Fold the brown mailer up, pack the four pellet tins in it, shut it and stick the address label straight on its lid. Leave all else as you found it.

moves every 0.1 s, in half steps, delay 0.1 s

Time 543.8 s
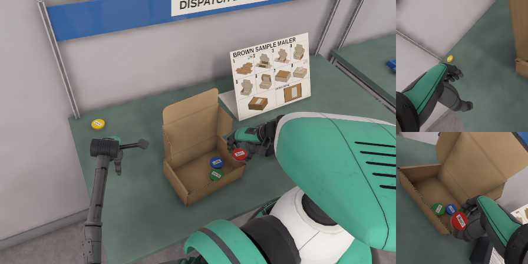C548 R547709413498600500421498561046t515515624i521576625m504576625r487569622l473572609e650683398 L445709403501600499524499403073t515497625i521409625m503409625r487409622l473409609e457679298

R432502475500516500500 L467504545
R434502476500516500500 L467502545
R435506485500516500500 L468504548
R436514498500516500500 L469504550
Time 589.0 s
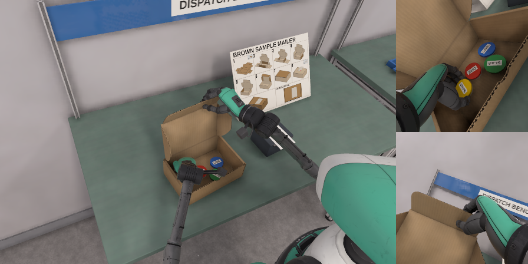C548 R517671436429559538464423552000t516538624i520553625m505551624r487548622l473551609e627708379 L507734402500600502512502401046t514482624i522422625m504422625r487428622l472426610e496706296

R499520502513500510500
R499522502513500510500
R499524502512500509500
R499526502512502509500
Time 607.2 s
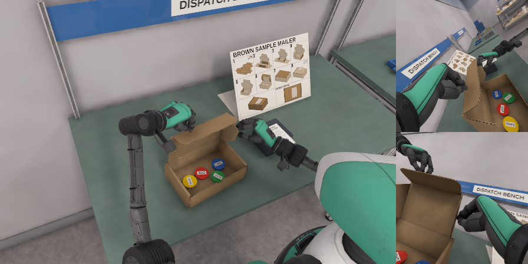C548 R547699430416545530470415544000t514546623i520552626m505550625r488551622l472553609e665708362 L505672406532590530435544438000t512450621i520454623m504446626r487449622l472447609e484684310

hold
L500500500
hold
hold
R501500498 L503502497
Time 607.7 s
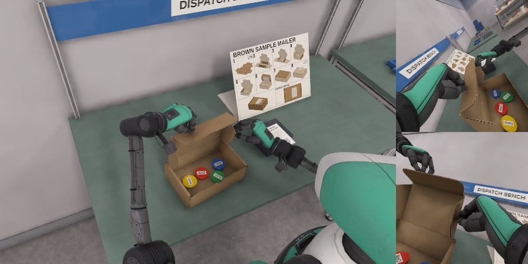C548 R546699429416545529470415544000t514546623i520552626m505550625r488551622l472553609e665708362 L505673406532590530435544438000t512450621i520454623m504446626r487449622l472447609e484684310

R501502496 L505504493
R502504494 L506504490
R504504495 L506504490
L506504490
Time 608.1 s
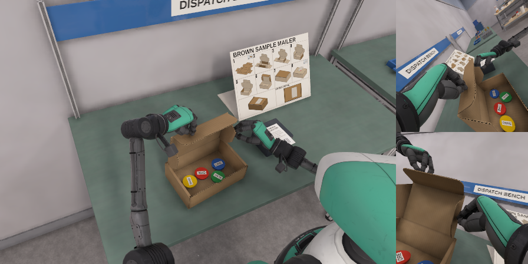C548 R546700429416545529470415544000t514546623i520552626m505550625r488551622l472553609e665709361 L506674405532590531435544438000t512450621i520454624m504446626r487449622l472447609e484686308

R501502496 L506506491e494502489
R501504496 L506506491
R502504494 L506506491
R502502494 L506506490
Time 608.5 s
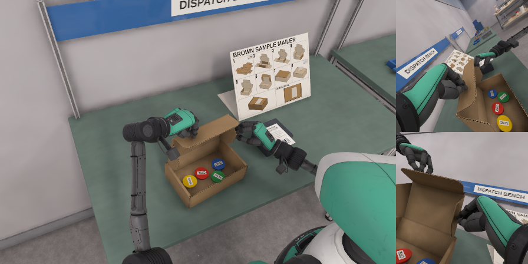C548 R547701428416545530470415544000t514546623i520552626m505550625r488551622l472553609e666709360 L508675403532590530435544438000t512450621i520454623m504446626r487449622l472447609e483687306

R502502494 L506506491
R501504496 L506506491
R501504496 L506506491
R501504496 L506506490
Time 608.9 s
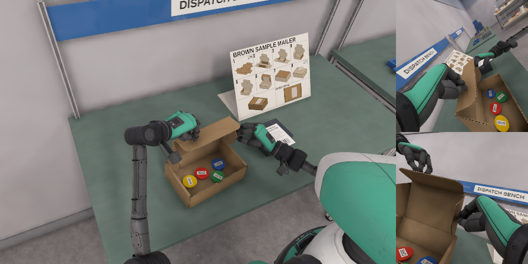C548 R547702427416545529470415544000t514546623i520552626m505550625r488551622l472553609e666709359 L509676401532590530435544438000t512450621i520454624m504446626r487449622l472447609e483688304

R501504496 L506506490
R501504496 L506506491
R503504497 L506506491
R503504497 L506506491
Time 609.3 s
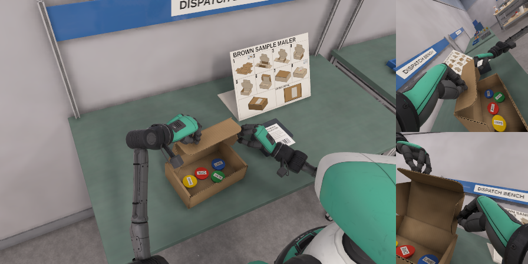C548 R548702426416545529470415544000t514546623i520552626m505550625r488551622l472553609e666709358 L510677399532590530435544438000t512450621i520454624m504446626r487449622l472447609e483690302

R501504496 L506506491
R501504496 L506506491
R501504496 L506506490
R502504494 L506506490
